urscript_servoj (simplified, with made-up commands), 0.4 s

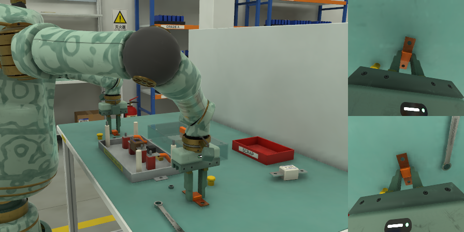R joints 106 63 -125 111 102 -72 -21, 430 -342 15, 0 0 -100, -100 0 0, 25. L joints 67 65 -77 111 100 -95 -16, 432 328 14, 0 0 -100, 100 -1 0, 25. Torso joints 285. Base. Camera 23 -1006 392, 45 86 -22, 89 -46 0
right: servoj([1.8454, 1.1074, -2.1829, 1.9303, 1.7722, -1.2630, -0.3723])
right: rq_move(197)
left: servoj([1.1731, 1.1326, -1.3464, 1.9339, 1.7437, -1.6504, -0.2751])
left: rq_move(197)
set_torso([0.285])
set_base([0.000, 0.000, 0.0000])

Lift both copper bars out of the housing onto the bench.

right: servoj([1.8444, 1.1059, -2.1827, 1.9281, 1.7734, -1.2624, -0.3737])
right: rq_move(170)
left: servoj([1.1748, 1.1323, -1.3460, 1.9334, 1.7465, -1.6529, -0.2748])
left: rq_move(170)
